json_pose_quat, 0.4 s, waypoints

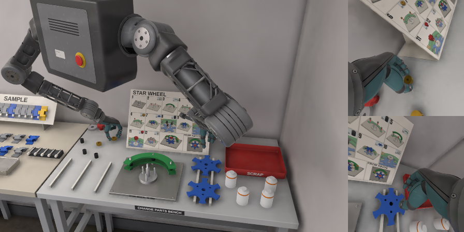R 348 -275 130, 0 0 -100, 100 0 0, 40, tips 15 19 125, 24 74 125, 6 74 125, -10 40 66. L 259 244 10, 1 0 -100, -98 20 -1, 32, tips 15 -23 124, 23 -70 126, 7 -71 125, -10 -40 66. Base. Camera -622 -822 860, 70 53 -48, 60 -80 0
{"right": {"position": [0.348, -0.275, 0.130], "rotation": [0.001, -0.707, -0.707, -0.002], "gripper": 0.040, "thumb": [0.015, 0.019, 0.125], "index": [0.024, 0.074, 0.125], "middle": [0.006, 0.074, 0.125], "ring": [-0.010, 0.040, 0.066]}, "left": {"position": [0.259, 0.244, 0.010], "rotation": [0.002, -0.633, 0.774, -0.003], "gripper": 0.032, "thumb": [0.015, -0.023, 0.124], "index": [0.023, -0.070, 0.126], "middle": [0.007, -0.071, 0.125], "ring": [-0.010, -0.040, 0.066]}, "base": [0.000, 0.000, 0.000]}

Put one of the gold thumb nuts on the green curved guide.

{"right": {"thumb": [0.015, 0.020, 0.125], "middle": [0.006, 0.075, 0.125]}, "left": {"position": [0.259, 0.245, 0.004], "gripper": 0.019, "thumb": [0.015, -0.029, 0.124], "index": [0.024, -0.060, 0.126], "middle": [0.007, -0.063, 0.125], "ring": [-0.010, -0.040, 0.065]}}
